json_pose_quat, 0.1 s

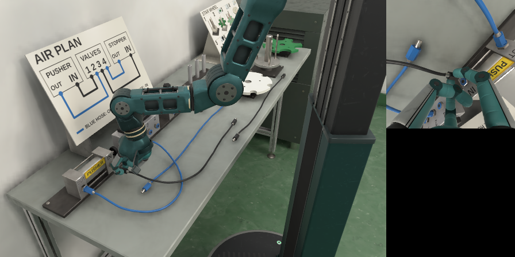R 483 38 869, 40 -13 -91, 86 -27 42, 22, tips 0 29 106, 13 7 150, -12 7 150. Base. Camera 210 793 1534, 7 -83 -56, -100 -6 -3
{"arm": {"position": [0.483, 0.038, 0.869], "rotation": [0.175, 0.786, 0.578, 0.129], "gripper": 0.022, "thumb": [0.000, 0.029, 0.106], "index": [0.013, 0.007, 0.150], "middle": [-0.012, 0.007, 0.150]}, "base": [0.000, 0.000, 0.000]}

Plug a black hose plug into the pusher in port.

{"arm": {"position": [0.485, 0.037, 0.869], "rotation": [0.176, 0.795, 0.566, 0.126], "gripper": 0.007, "index": [-0.004, -0.003, 0.139], "middle": [0.005, -0.003, 0.138]}}
